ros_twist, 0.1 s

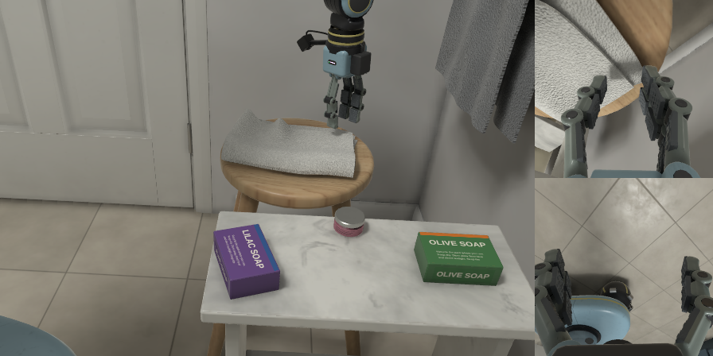R 628 -243 541, -1 0 -100, 0 -100 0, 104. L 103 816 503, 7 2 -100, -1 100 2, 36. Camera 645 97 955, -60 58 -56, 68 73 4

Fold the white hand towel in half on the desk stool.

right_twist: {linear: {x: 0.000, y: 0.000, z: 0.000}, angular: {x: 0.00, y: 0.00, z: 0.00}}
right_gripper: {position: 0.104}
left_twist: {linear: {x: -0.005, y: -0.008, z: 0.002}, angular: {x: -0.07, y: -0.23, z: 0.65}}
left_gripper: {position: 0.036}
